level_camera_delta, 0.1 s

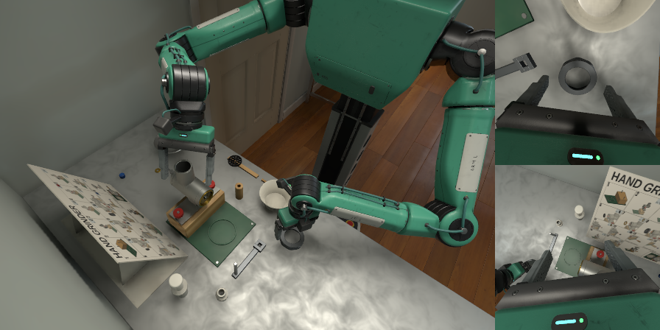R -132 520 390, -8 89 -45, -99 -1 16, 93. L 157 804 399, 0 100 -1, 94 0 35, 98. Base. Camera 864, 1 77 63, 100 -2 0

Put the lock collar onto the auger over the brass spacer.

R500500500 L502522499 B500500500
